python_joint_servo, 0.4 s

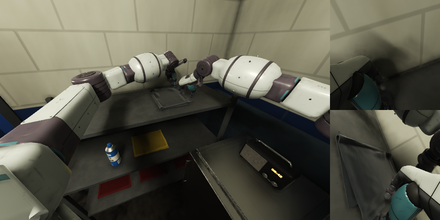R joints 102 14 -86 78 81 -52 -19, 800 191 1248, 41 -6 -91, 20 98 3, 22, tips 21 29 153, 22 87 155, 9 54 93. L joints 100 41 -83 71 54 -73 84, 937 343 1249, 24 -19 -95, -70 -71 -3, 19, tips 21 -30 153, 22 -86 155, 9 -54 93. Torso joints 562. Head 25 33. Camera 116 38 1563, 76 35 -54, 42 -91 0
right.servo_j([1.785, 0.248, -1.502, 1.360, 1.410, -0.910, -0.331])
right.gripper.move(0.022)
right.move_thumb(0.021, 0.029, 0.153)
right.move_index(0.022, 0.087, 0.155)
right.move_middle(0.009, 0.054, 0.093)
left.servo_j([1.744, 0.722, -1.451, 1.239, 0.945, -1.281, 1.462])
left.gripper.move(0.019)
left.move_thumb(0.021, -0.030, 0.153)
left.move_index(0.022, -0.086, 0.155)
left.move_middle(0.009, -0.054, 0.093)
torso.move(0.562)
head.move(0.436, 0.576)

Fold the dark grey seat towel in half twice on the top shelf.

right.servo_j([1.785, 0.247, -1.502, 1.360, 1.409, -0.910, -0.330])
right.gripper.move(0.021)
right.move_index(0.022, 0.088, 0.155)
left.servo_j([1.743, 0.726, -1.451, 1.243, 0.944, -1.280, 1.463])
left.move_thumb(0.021, -0.031, 0.153)
left.move_middle(0.009, -0.055, 0.093)
